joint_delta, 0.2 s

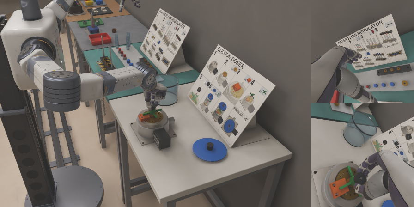R joints 119 71 -128 115 105 -41 -18, 484 -265 133, -1 0 -100, 61 79 -1, 21, tips 15 28 124, 24 64 125, 5 65 125, -10 42 56, -22 42 51. L joints 127 57 -92 116 83 -106 83, 478 277 384, 0 0 -100, -86 -52 0, 96, tips 15 12 123, 21 -106 124, 4 -106 125, -13 -107 122, -28 -104 102. Torso joints 714. Base. Camera 289 -1259 809, 17 82 -55, 98 -21 0

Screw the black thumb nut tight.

R452528562572248476867485t502515496i499492498m500493498r500500500l500500500 L500500500501500500500500 B500500500
